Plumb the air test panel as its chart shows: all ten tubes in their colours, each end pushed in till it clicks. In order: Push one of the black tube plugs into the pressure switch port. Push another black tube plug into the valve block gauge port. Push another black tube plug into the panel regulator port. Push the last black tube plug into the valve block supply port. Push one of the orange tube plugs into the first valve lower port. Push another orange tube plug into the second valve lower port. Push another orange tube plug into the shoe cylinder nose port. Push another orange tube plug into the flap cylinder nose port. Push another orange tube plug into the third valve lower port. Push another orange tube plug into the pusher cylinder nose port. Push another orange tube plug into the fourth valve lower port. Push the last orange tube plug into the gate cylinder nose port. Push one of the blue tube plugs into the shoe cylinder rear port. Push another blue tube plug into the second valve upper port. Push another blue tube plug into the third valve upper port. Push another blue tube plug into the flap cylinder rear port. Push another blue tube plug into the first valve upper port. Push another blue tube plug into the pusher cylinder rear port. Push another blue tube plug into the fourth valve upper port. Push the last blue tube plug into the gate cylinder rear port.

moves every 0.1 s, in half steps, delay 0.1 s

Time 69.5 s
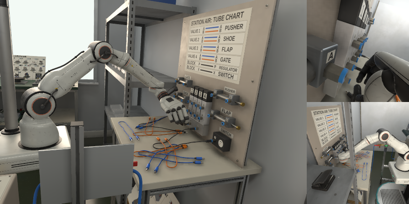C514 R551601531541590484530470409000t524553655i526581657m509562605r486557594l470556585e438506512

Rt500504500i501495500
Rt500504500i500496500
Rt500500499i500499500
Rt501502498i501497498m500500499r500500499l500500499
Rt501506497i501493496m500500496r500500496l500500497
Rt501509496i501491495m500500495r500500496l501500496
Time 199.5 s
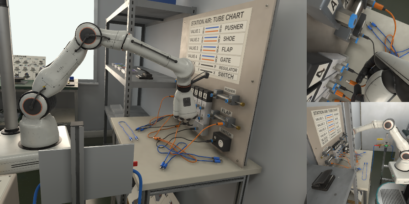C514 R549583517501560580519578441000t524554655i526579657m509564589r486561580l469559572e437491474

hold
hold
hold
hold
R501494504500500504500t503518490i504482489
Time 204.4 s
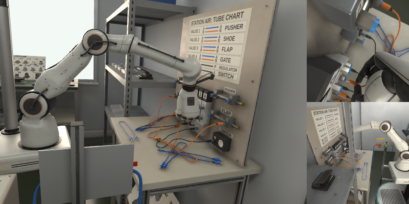C514 R551582518496562578514578439000t524554655i526579657m509564589r486561580l469559572e443496475

hold
R501496502500500500500
R500496500
hold
hold
R495498498
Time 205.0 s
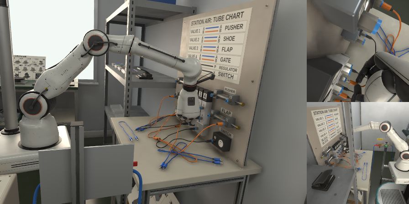C514 R551582518495562578514578439000t524554655i526579657m509564589r486561580l469559572e443497475

R489498498
hold
R495496498
hold
hold
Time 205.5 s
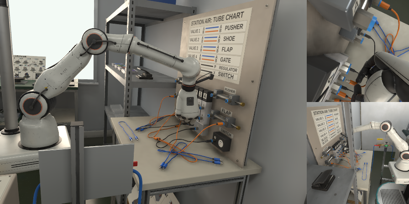C514 R550582518496562578514578439000t524554655i526579657m509564589r486561580l469559572e442496475

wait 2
R498500501
R497500503
R497502503
R496500501498500501500
hold
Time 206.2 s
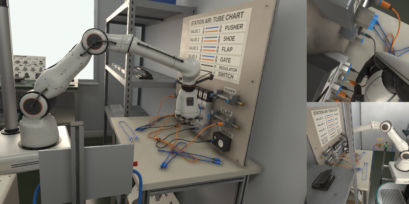C514 R550583518495562578513578439000t524554655i526579657m509564589r486561580l469559572e442496475

Rt505519489
hold
hold
hold
hold
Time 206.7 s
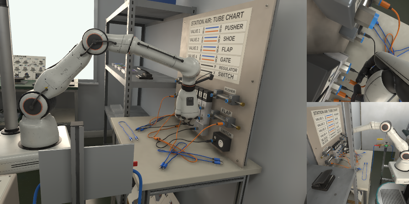C514 R550583518495563578513578438000t525554655i526579657m509564589r486561580l469559572e442496476

hold
hold
hold
R501498502
R503498503
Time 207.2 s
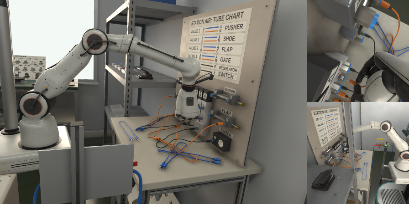C514 R550583518495563578513578438000t525554655i526579657m509564589r486561580l469559572e442496476

hold
R503498501
hold
R501498502
R500498500
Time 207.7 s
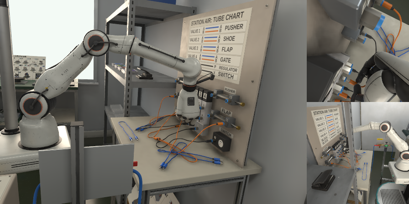C514 R551583519495563578513578438000t525554655i526579657m509564589r486561580l469559572e443497476

hold
hold
hold
hold
R501496502
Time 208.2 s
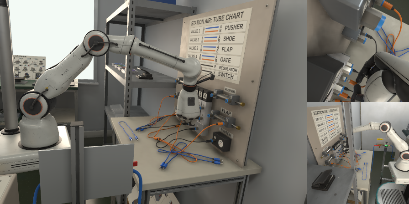C514 R551583519495563578513578438000t525554655i526579657m509564589r486561580l469559572e444497476

R506494504
R507494506
R508496505
R510496505502500499500
R511496506
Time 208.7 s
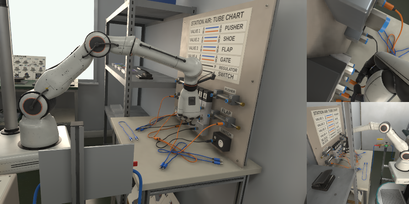C514 R552582519495563578513578438000t524554655i526579657m509564589r486561580l469559572e445498476

R514496508
R515496507
R515496507t505519490
R515496507
R514496508
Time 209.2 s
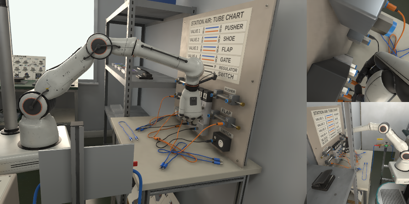C514 R554582520495562578512578439000t522555654i526579658m509564589r486561580l469559572e446500476

hold
hold
hold
hold
R507494506
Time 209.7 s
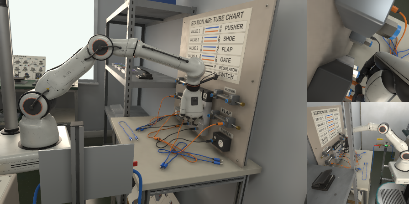C514 R555582520495562578513578439000t522555654i526579658m509564589r486561580l469559572e447501477

R509492507
R509492507
R507492508
R507492508
hold
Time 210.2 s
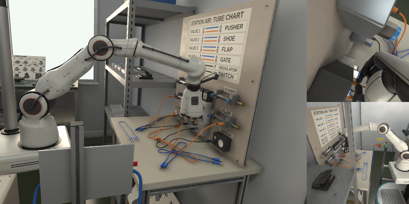C514 R556582520495562578512578439000t521555654i526579658m509564589r486561580l469559572e448501477

R507492508
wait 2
R502492506
R499494503
R494496500
R491496499
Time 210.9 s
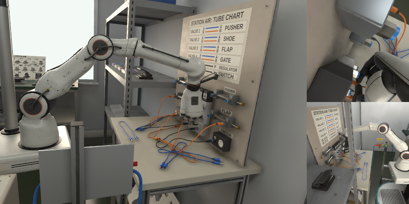C514 R555582520495562578513578439000t522555655i526579658m509564589r486561580l469559572e447500476

hold
hold
hold
hold
R496498500t502510495i502490494
Rt499500500i500499500
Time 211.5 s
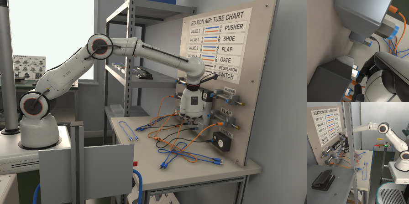C514 R555582520495562578513578439000t523555655i526579658m509564589r486561580l469559572e447500476

R498498501t500499500i500501500
Rt500498500i499502500
R499498503t500498500i499502500
Rt500497500i500503500
R493494494t500492500i499508499m500499506r500497504l501498504
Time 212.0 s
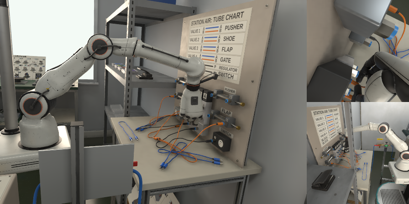C514 R555582520495562578513578439000t523553655i526582658m509564589r486561580l469559572e447500476

R488490485499500498500t501492500i499510499m500498510r500498504
R479486474496498495500i499505499m500498511r500497509l501497508
R473486463491496493500m500500508r500499506l500499505
R468486456482492487500i500498500m500500505r500500505l500500504
R462490457473486480500t501500500m500500503r500500503l501500502
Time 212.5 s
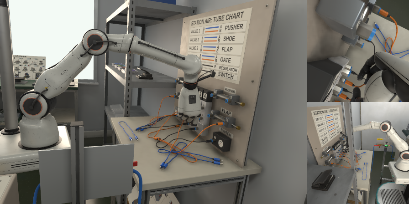C514 R551579513496566575518574436011t524544655i525590657m509562603r486558589l469556580e439493474

R453498473467478476500r500499504l501500502
R443506490463474476500r500500503l501500502
R426516507463472482500r500499502l500500502
R410522517465472486500m500501501
R404532517470472488500l500499501
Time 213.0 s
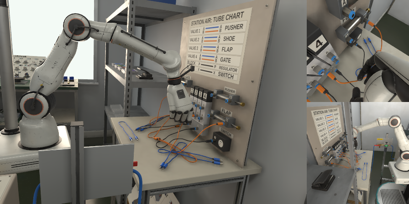C514 R537582507497584554544550425010t525544655i525589657m509561605r486558593l470556583e422483476

R406540517474472488500
R412550516477468485500
R418554521481462484500
R419554529484458485500
R426552535486460486500
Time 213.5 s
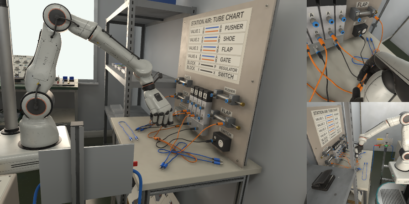C514 R511596512498595530575521437010t525544655i525589657m509562605r486557594l469555584e400475476

R443552530490470491500
R466548517495484498500
R484540508500492500500
R493528503
hold
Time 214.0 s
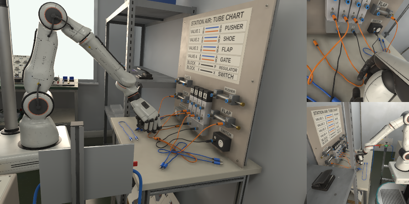C514 R500608517499597524587513453010t525544655i525589657m509562605r486557594l469555584e399475477

R499500498
R499498498500500500500
hold
hold
R499504498
R501508497
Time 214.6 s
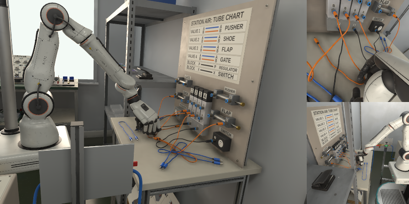C514 R500610517498597524587513453010t525544655i525589657m509562605r486557594l469555584e400475477

R501510497
R502510499
R500510500
R499510498
R499512498
